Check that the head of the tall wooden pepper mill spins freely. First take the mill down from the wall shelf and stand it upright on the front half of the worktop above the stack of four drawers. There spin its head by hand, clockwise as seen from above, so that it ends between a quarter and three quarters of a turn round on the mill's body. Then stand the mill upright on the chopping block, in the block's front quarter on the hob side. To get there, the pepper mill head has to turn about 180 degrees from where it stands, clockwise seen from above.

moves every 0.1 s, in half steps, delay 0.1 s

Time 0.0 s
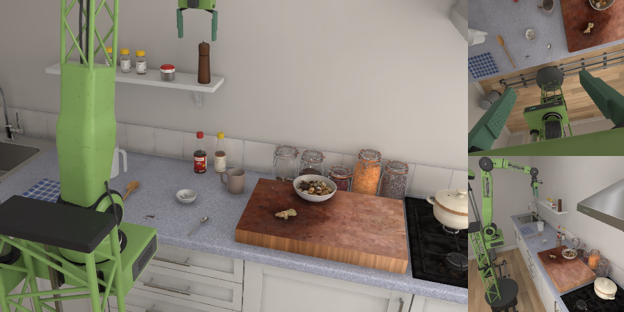C526 R474584633500600500596500472104e425499531

hold
R500500506
R500502519
R500504540
R501506561
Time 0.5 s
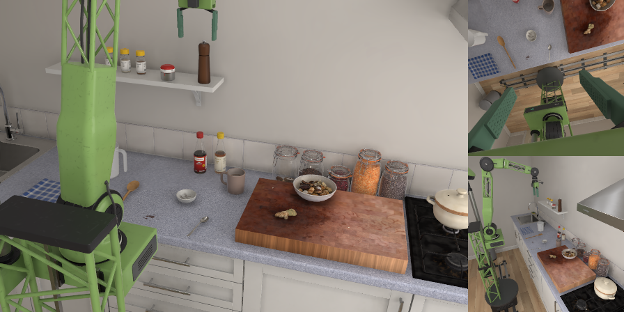C526 R474585636500600500596500472104e426499533

R501508580
R502508595
R501510604
R502510606
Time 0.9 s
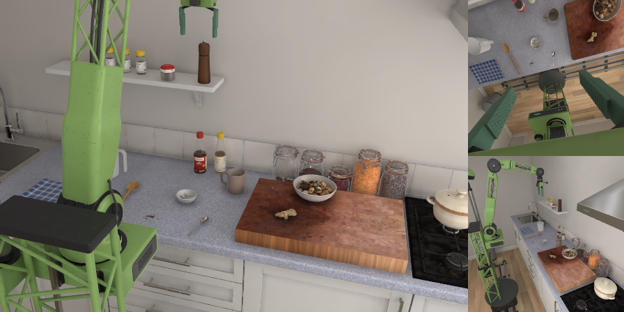C526 R474586655500600500596500472104e430502547

R500510606
R500510606
R502510606
R502510606
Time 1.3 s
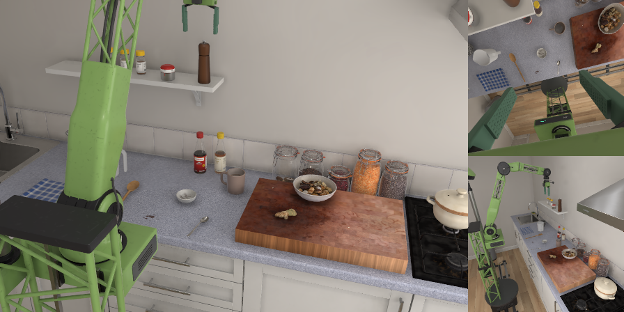C526 R474588678500600499596500472104e435510568

R502510606
R502510606
R502510606
R502512606
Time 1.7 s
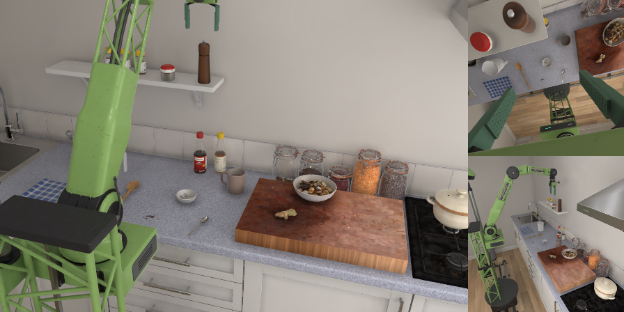C526 R475590701500600499596500472104e439521589

R503516601
R502522593
R499526575
R501532555
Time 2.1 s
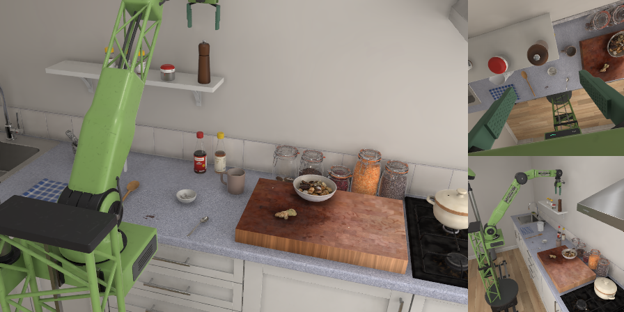C526 R475594723500600499596500472104e443536610

R501530532
R501524515
R501514504
hold
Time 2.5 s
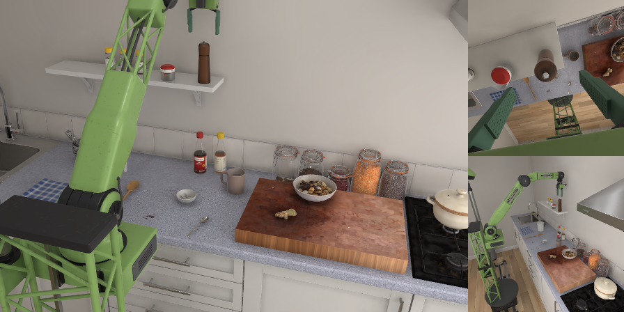C526 R475600729500600500596500472104e444543618

hold
R500500500
R500500500500500500494
R500506500
R501516502500500500489
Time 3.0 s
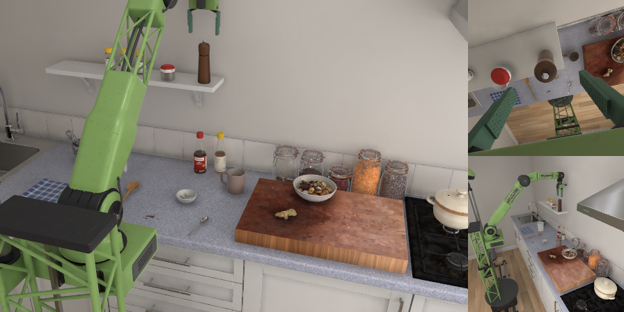C526 R475600729500600500596500472098e444543618

R501534502
R501554504500500500493
R501566504
R501574502500500500494
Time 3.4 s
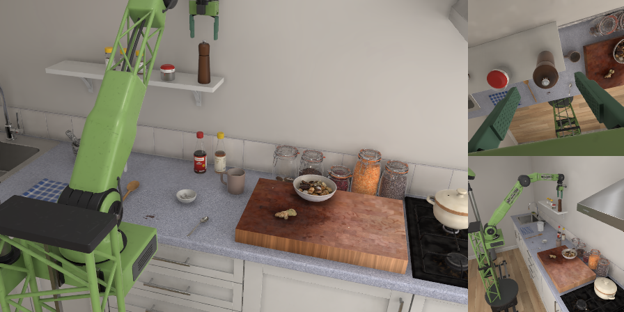C526 R475607729500600500596500472085e444543618

R499570498
R499558498500500500493
R500540500
R500526500
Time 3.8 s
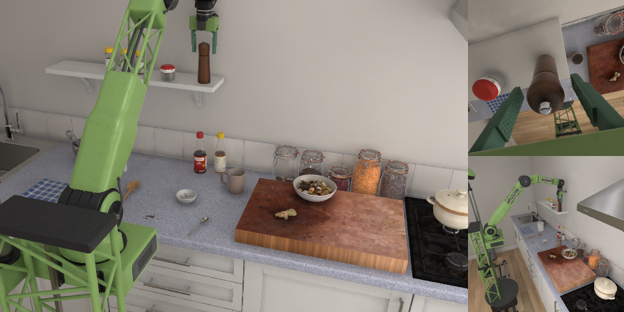C526 R475622730500600500596500472072e444544619

R500514500
hold
R500500500500500500464
hold
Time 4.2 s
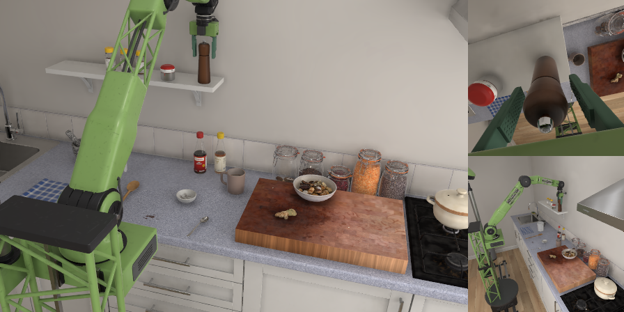C526 R475626730500600500596500472072e444544620

hold
hold
hold
hold
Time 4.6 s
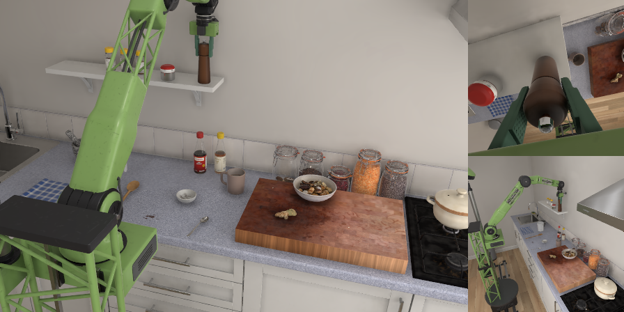C526 R475626730500600500596500472046e444544620

hold
R500496500
R500490500
R499480498
R499472498
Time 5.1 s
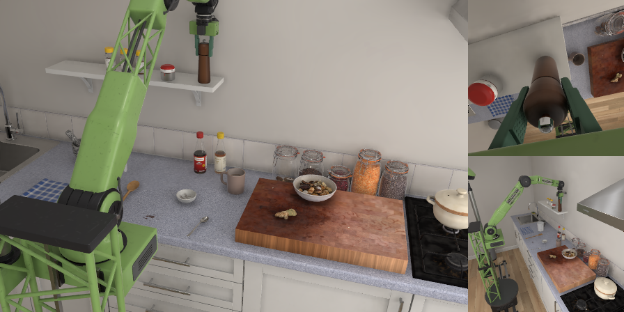C526 R475625730500600500596500472046e444544620

R499472498
R499482498
R499490498
hold
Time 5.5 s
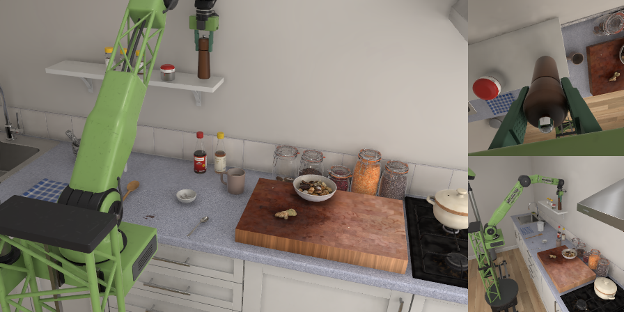C526 R475620729500600500596500472046e444543619

hold
hold
R497498491
R491498476
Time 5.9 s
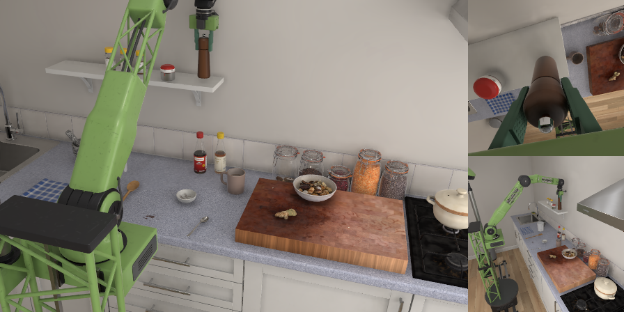C526 R475620729500600500596500472046e444543619

R481494454
R474494435
R466496419
R462498407
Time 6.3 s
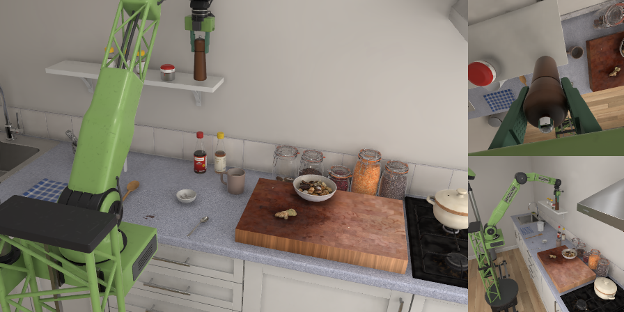C526 R471619718500600500596500472046e441535610

R460504402
R458510402
R459516404
R460522406
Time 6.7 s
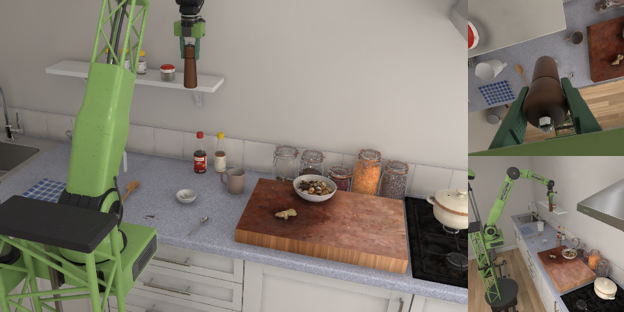C526 R462621696500600500596500472046e435522592

R460528406
R458534409
R458540413
R459544415
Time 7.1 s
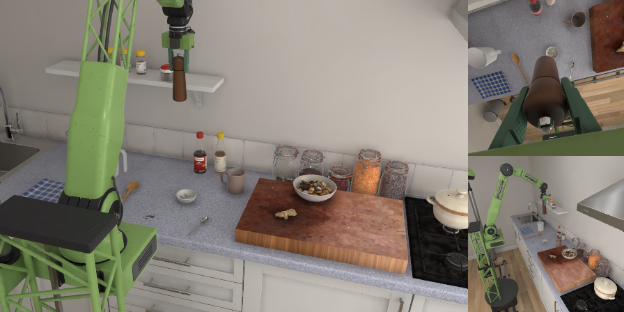C526 R453629676500600500596500472046e430513577

R461548416
R461550416
R459550417
R460550419
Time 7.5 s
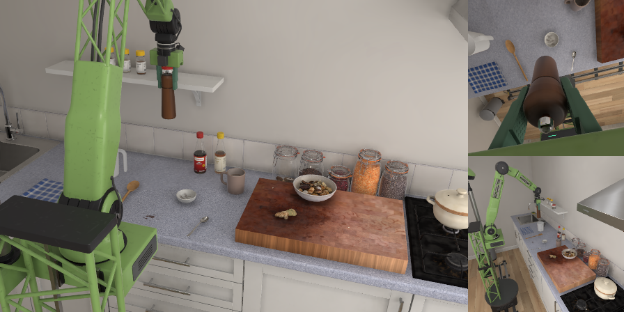C526 R443641655500600500596500472046e424507565

R459550417
R459550417
R461550416
R462550418
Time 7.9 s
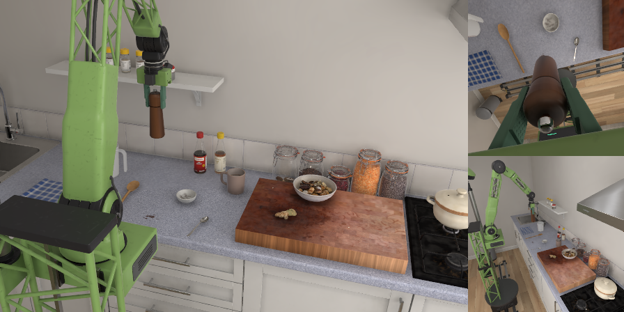C526 R434653636500600500596500472046e421505559

R464546424
R466542429
R473534442
R477528455
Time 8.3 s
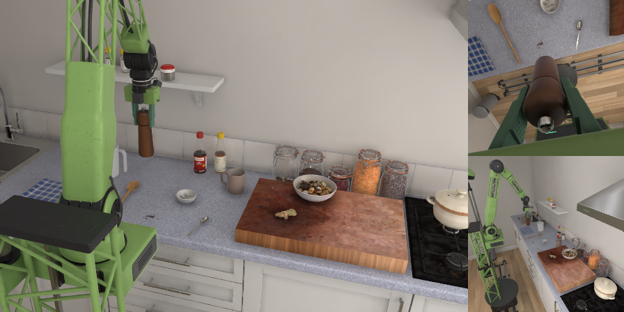C526 R428662622500600500596500472046e419504556

R484518468
R491510480
R497504491
R499502498
